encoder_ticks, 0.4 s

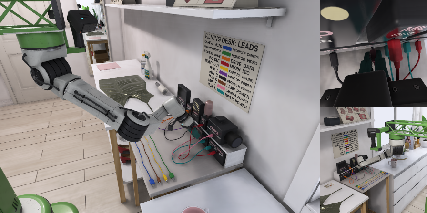R joints 47 65 -109 94 24 -78 57, 947 -83 849, 50 -35 -79, 1 -91 41, 11. Torso joints 460. Base. Camera 473 -799 1492, 30 82 -48, 94 -35 -1
2587,2788,807,3116,2324,1164,2700,11,460,0,0,2048

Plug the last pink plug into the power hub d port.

2577,2788,813,3097,2325,1176,2695,0,460,0,0,2048
